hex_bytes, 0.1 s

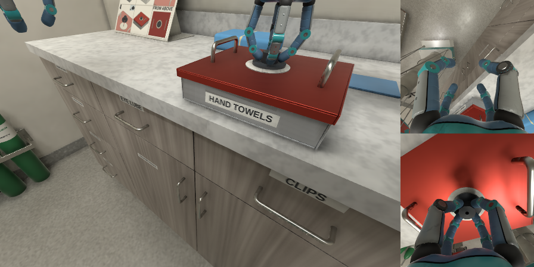R 128 84 331, 0 100 0, -28 0 -96, 24, tips 0 -19 123, 18 0 123, 0 19 123, -19 0 123. L -269 28 297, 0 100 0, -69 0 72, 60, tips 0 37 123, 37 0 123, 0 -37 123, -37 0 123. Base. Head 0 39. Camera 168, 0 63 78, 100 0 0

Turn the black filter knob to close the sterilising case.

8047FF8027F7802A4CECF800800800800800800800800800800800800800800800800800800861800800800800800800800800800800800800800800800800800
